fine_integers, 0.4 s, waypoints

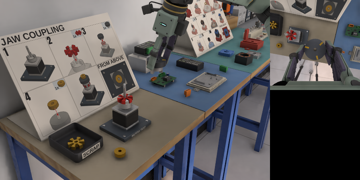R 576 167 1035, 25 15 -96, 50 -86 0, 57. Camera -57 602 1322, 78 -44 -45, -50 -87 -1
57618,16665,103451,-29283,-7907,-4333,5720

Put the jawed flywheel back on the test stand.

56439,27122,104716,-28761,-9234,-4306,4466
